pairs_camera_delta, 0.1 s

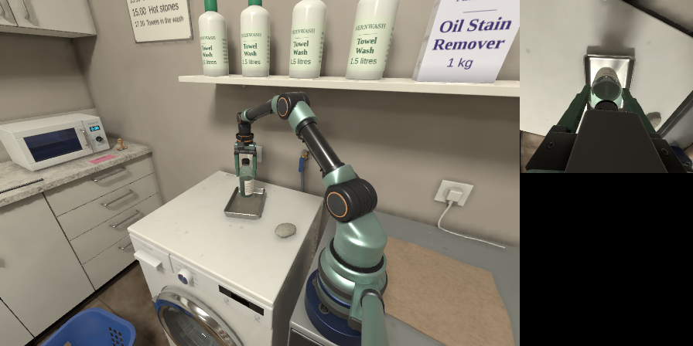R -58 4 896, 0 89 45, 98 10 -19, 59. Camera 537, 0 -89 -45

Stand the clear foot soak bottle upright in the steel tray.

position x=+1 y=+7 z=+6 rotation rx=+0.1 ry=+0.5 rz=+0.3 grip=-9
